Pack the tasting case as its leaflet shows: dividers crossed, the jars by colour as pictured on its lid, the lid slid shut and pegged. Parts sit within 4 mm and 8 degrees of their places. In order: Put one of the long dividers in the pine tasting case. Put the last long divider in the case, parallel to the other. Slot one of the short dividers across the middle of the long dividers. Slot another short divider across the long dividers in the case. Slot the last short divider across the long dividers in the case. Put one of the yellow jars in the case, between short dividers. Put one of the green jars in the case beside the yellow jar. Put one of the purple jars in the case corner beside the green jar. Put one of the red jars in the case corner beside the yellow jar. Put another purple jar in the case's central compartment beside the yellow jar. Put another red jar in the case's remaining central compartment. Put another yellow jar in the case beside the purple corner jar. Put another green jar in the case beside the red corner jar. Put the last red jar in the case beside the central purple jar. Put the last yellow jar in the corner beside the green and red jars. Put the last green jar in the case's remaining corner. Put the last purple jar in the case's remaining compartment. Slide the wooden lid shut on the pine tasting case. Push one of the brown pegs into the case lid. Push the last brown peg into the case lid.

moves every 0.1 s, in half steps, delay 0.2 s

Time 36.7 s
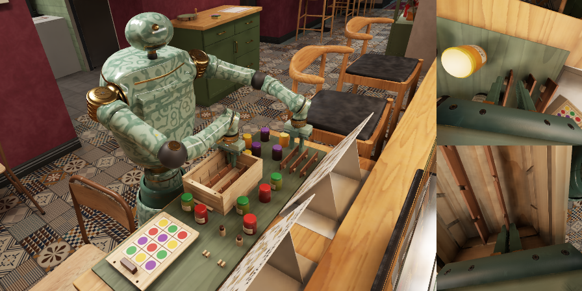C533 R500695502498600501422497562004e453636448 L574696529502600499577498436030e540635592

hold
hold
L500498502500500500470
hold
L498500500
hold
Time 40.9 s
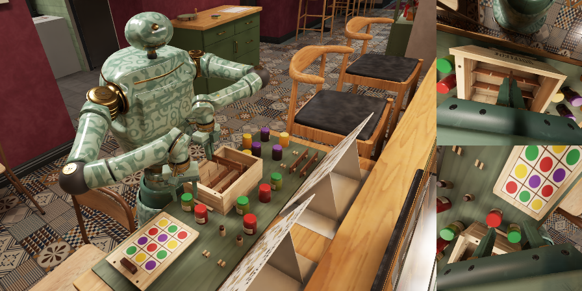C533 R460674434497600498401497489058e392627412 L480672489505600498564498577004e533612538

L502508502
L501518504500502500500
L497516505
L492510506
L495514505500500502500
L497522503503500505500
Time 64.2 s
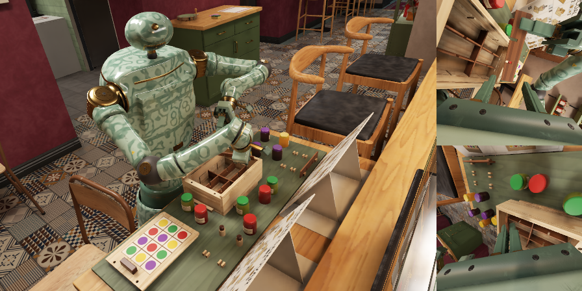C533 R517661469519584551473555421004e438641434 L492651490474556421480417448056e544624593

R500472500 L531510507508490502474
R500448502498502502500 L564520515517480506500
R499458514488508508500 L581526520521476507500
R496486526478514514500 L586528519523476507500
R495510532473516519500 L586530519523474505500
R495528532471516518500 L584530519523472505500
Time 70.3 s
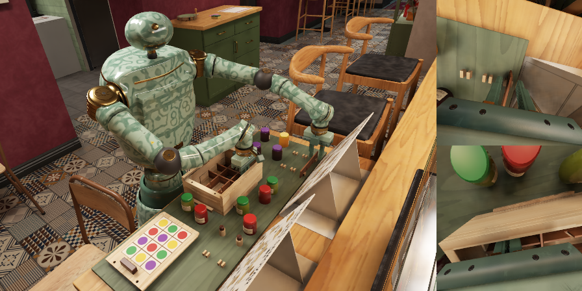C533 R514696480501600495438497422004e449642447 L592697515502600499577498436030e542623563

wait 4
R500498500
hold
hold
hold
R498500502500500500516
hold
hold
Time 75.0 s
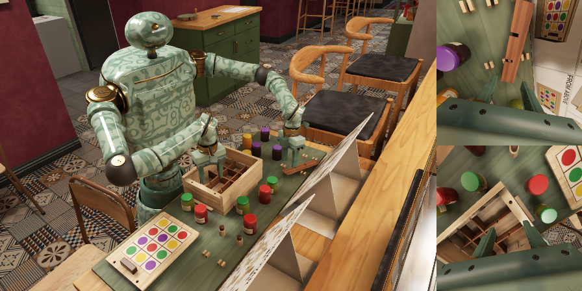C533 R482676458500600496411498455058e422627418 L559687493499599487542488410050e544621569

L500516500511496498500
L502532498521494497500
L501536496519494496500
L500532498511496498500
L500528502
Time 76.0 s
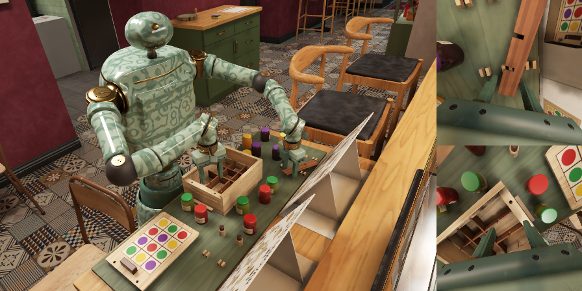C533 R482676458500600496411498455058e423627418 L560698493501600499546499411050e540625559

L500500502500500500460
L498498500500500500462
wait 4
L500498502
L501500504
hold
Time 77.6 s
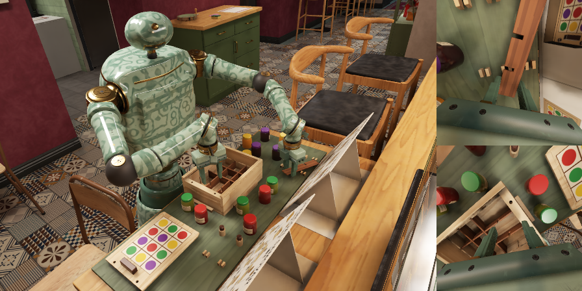C533 R482676458500600497411499455037e422627418 L560698493501600499545499411035e541625560

R542468505520472486500 L451434489476518499500
R544468506520472484500 L434442485472522498500
R541466507520472484500 L426446483469524499500
R541466507518472484500 L418450481469526499500
R542466505518472484500 L416454483469526499500
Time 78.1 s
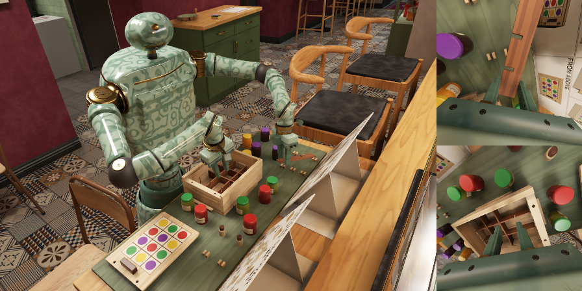C533 R494668460512598517427520435030e424632420 L549680491502598480533481408035e545618573

R542468505520474484500 L415458485467524499500
R542466505520474484500 L413460484467524499500
R541464507520472484500 L414462483468526497500
R538466504518472484500 L412464482470526497500
R534472504515476487500 L412464482469524499500
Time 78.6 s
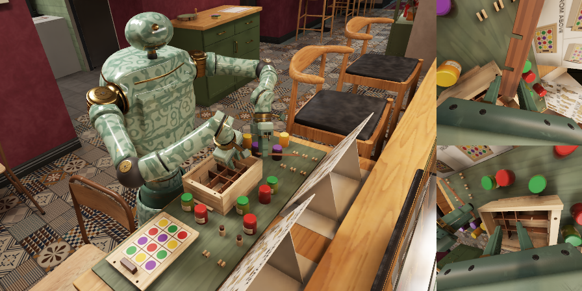C533 R506659461518591538450542424030e430633424 L527669487497588453512454412035e545620581

R528476504513482489500 L412466482467524499500
R518484504508490494500 L413468484468524497500
L409472486468524497500
L409476486469524499500
L415484487471522500500
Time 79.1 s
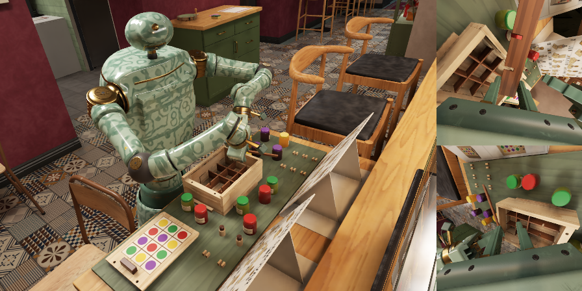C533 R514653463519584551468555423030e435633427 L507661482487574434494433426035e544625582

L430498490476520499500
L452508493482514498500
L476508497490508500500
L492504500
hold
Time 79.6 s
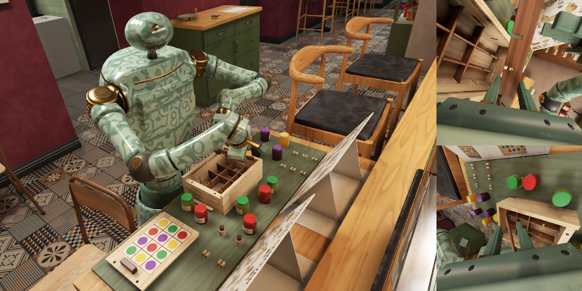C533 R514653463519584551468554423030e436632427 L487659479475557422481418446035e541635580

hold
hold
hold
R500512508502504502500
R500526516503508507500
R501530521
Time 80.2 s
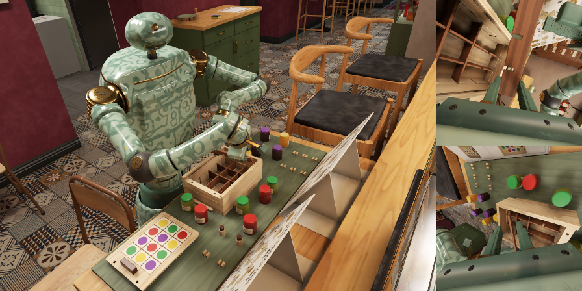C533 R514654463519584551466554423030e435633427 L486659479474556421480417448035e541636580

R504528519
R504524517
R503518515
R500510508
hold
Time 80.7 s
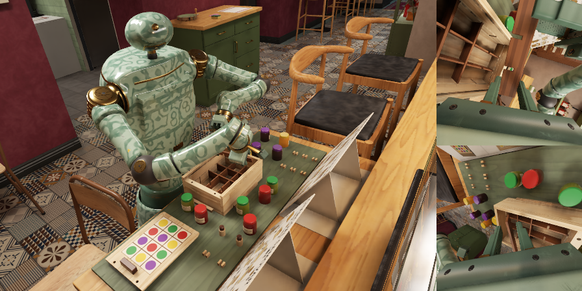C533 R515661467518584551463554425030e436637429 L486659479474556422480417448035e541636580

hold
R500498502500500500470
hold
hold
hold
R498498500
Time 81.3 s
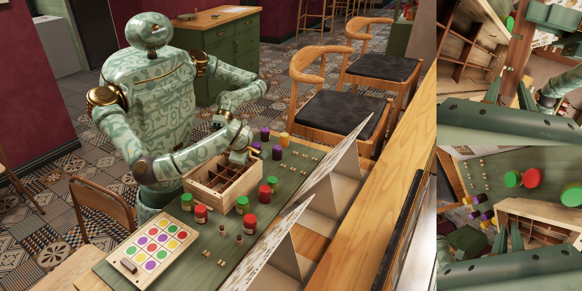C533 R515662468518584551463554424005e436638430 L486659479474556422480417447035e541636580

hold
hold
hold
L500498500498498500521
hold
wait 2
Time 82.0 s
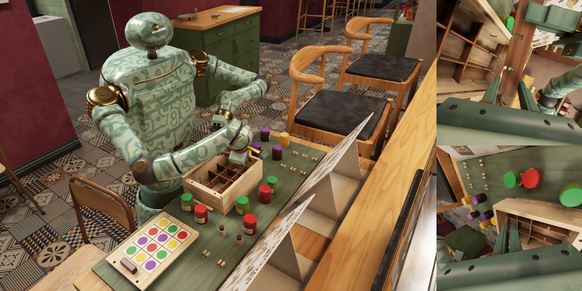C533 R515662468518584551463554424004e436638430 L486659479474557422479418447056e541636580

L502492511
L508478528
L513468542
L515468544
L512472540
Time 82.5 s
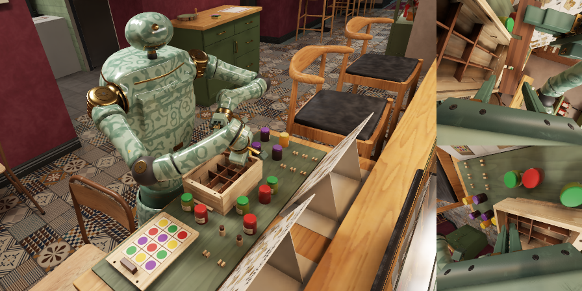C533 R515662468518584552463554425004e436638430 L487657482474556421480417447056e541635583

L508478528
L504486517
hold
hold
hold
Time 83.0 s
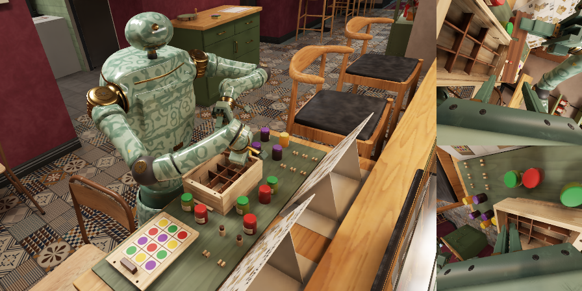C533 R515662468518584552463554425004e436638430 L490651491474556421480417447056e543628593

hold
R500472500 L503464503510496500505
R498450498498502500500 L507430506523490499500
R483458492488506506500 L514414511530488496500
R468484487478510514500 L521416517532488495497
R460508485474510517500 L534432530531488497500
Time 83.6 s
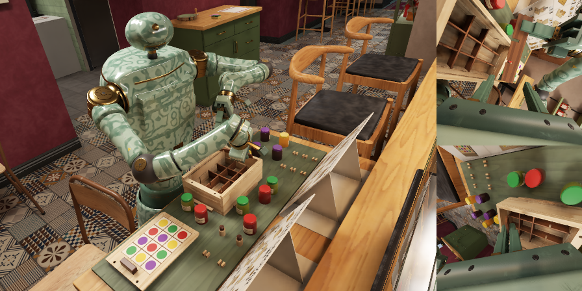C533 R515657468518584551463554424004e437635429 L491644491477562425482422441061e545620589

R456526484471510518500 L546462541529488498500
R457536482471512518500 L557504548530488496500
R459540481469512518500 L562540551531488497500
R463544481469512518500 L557570548531488497500
R467542484471512518500 L550584544534486495500
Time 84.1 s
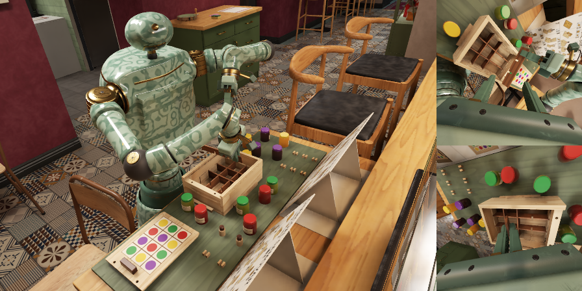C533 R505659463510595528449529419004e433628424 L502631500487581442487441420058e546600590

R473540486474512517500 L543592538534486495500
R478536489477508513500 L536594533534486495500
R487528495486504509500 L528600531534486495500
R496516499 L523600526532486495500
R500508502e501512506 L516596520531486497500
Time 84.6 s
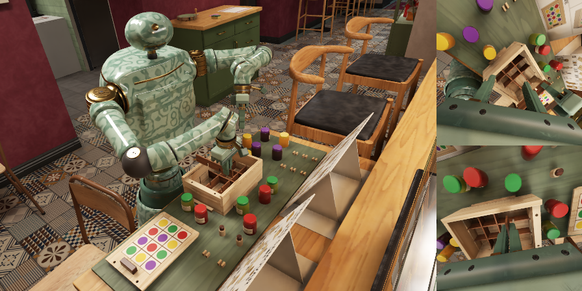C533 R496671459496600501438499421004e434625423 L515656511495595471497470405058e546606591

R500504502 L511588515530488496500
L506574512524490495500
L502556509517492496500
L501528506511496498500
hold
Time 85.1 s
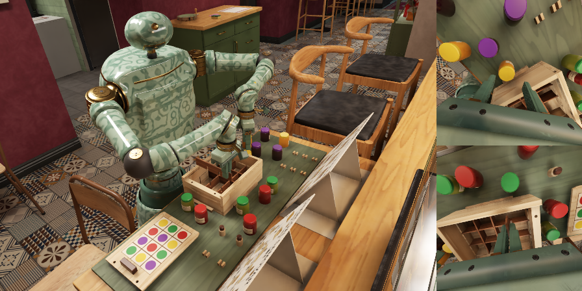C533 R496673459495600501438498422004e434626424 L518677515500600494507494400058e546612583

hold
hold
R500510500500502502500
R500520500501502504500
R502518498
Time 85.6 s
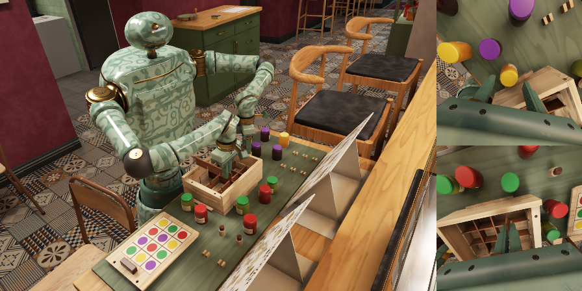C533 R496673459495600501438498422004e434626424 L518681516501600499509499400058e546613580

R505512495
R505512497498500498500
R502520500495500495500
R500540500494498492500 L500500500
R498552500494496490500
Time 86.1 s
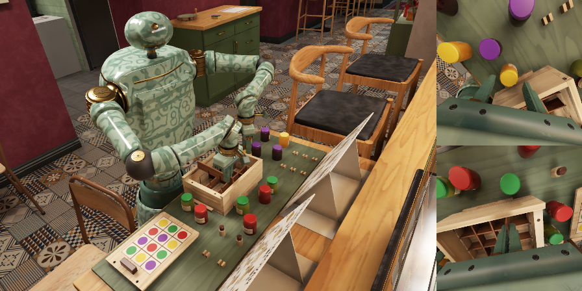C533 R497679458495600500437497422004e434630426 L518681516501600499509499400058e546613580

R498540500
R498522500
R500510502500502500500
R500506502500506500500
R500502502500506500500
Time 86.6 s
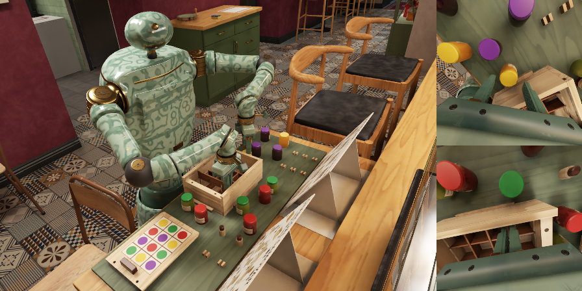C533 R497687458499600497438497421004e432636427 L519681516501600499509499400058e546613580

R500500502500506500500
R500500502500502498500
R500502502500498498500
R500502500
R500504500498498500500
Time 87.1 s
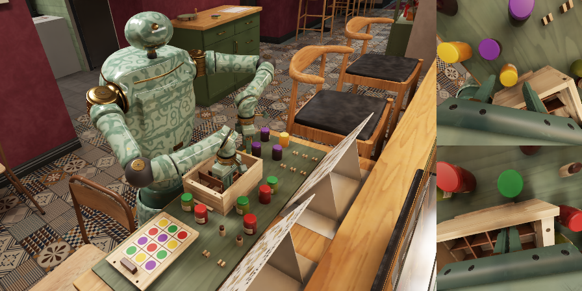C533 R497688458499600497437497423004e432637427 L519681516501600499509499400058e546613580

R500514500
R500524502500500500500
R500520502
R498512500 L500502500
L498510502
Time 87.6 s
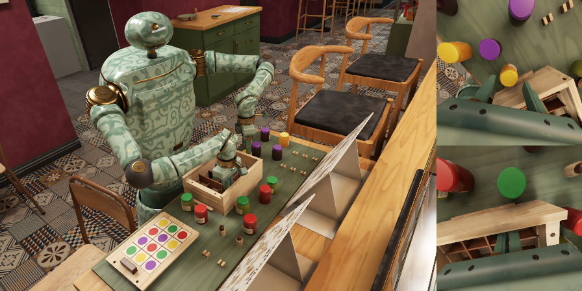C533 R497693458499600497437497422004e431640428 L518681516501600499509499400058e546613580

R498504500 L497520503
R498508500 L497524503
R500514502 L500524502
R500518502 L498518502
R498516502 L498512502
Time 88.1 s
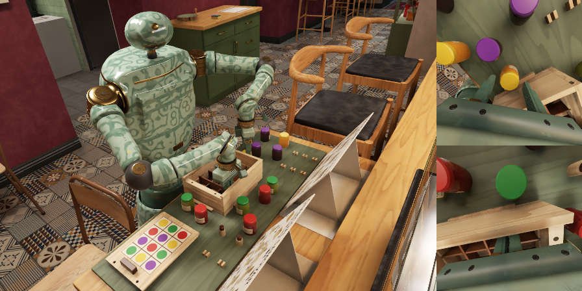C533 R497694458499600497437497422004e431640428 L518685516501600499509499400058e546616580

R498508502
L500502500
hold
L500498500498500500460
L500498500498500500460
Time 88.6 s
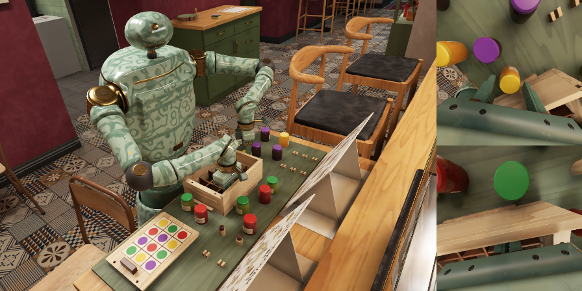C533 R496697458499600497437497422004e431642429 L518688516501600499509499400058e545618580

L500498502500500500460
L498500502500500500490
L498500500500500500490
L498500500500500500490
hold
hold
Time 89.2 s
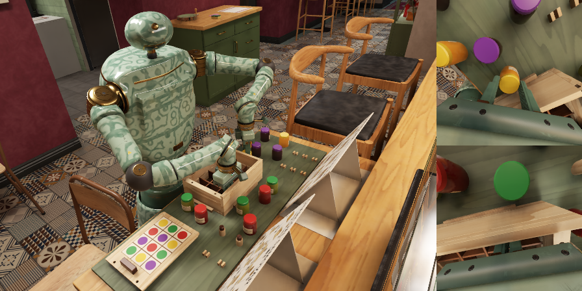C533 R496697458499600497437497422004e431642429 L518688516501600498509498400041e545618581

hold
hold
R500498500500500500500
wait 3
R498500502500500500516
hold
hold
R500500500
L500498500
